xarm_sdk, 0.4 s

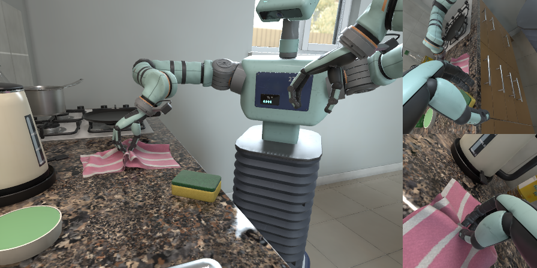R 519 -346 35, 1 0 -100, 70 -71 1, 1, tips 13 35 102, 18 48 104, 3 49 104. L 467 103 192, 6 -5 -100, 23 97 -3, 45, tips 13 -11 105, 18 -69 105, 3 -68 106. Camera 1005 99 266, -87 -40 -28, -42 91 2
right.set_servo_cartesian([518.9, -346.0, 34.9, 179.5, -0.2, 44.6])
right.set_gripper_position(9)
right.move_thumb(13.4, 35.1, 102.3)
right.move_index(17.9, 48.1, 104.4)
right.move_middle(3.4, 49.0, 104.1)
left.set_servo_cartesian([467.4, 102.5, 192.2, -178.0, 4.1, 166.7])
left.set_gripper_position(478)
left.move_thumb(12.9, -10.6, 104.6)
left.move_index(18.0, -68.8, 105.1)
left.move_middle(3.5, -68.1, 105.6)

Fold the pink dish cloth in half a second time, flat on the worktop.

right.set_servo_cartesian([513.4, -340.1, 102.3, 179.6, -0.1, 44.6])
right.set_gripper_position(0)
right.move_thumb(14.2, 43.2, 99.2)
right.move_index(17.4, 40.2, 101.4)
right.move_middle(3.5, 46.4, 103.1)
left.set_servo_cartesian([467.3, 102.8, 192.1, -178.0, 4.1, 166.7])
left.set_gripper_position(479)
left.move_thumb(13.4, -10.5, 104.5)
left.move_index(18.0, -69.0, 105.1)
left.move_middle(3.5, -68.2, 105.6)
